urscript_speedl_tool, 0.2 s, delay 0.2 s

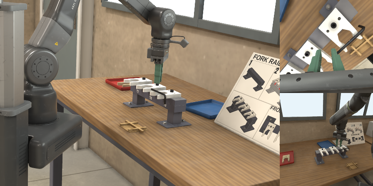R 91 379 1673, 0 100 0, -22 0 -98, 22. Base. Camera 529, 2 25 97, 100 -6 0

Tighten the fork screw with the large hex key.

speedl(in_tool([-0.008, 0.045, 0.004, 0.00, 0.00, -1.75]), a=5)
rq_move(204)
set_base([0.000, 0.000, 0.00])
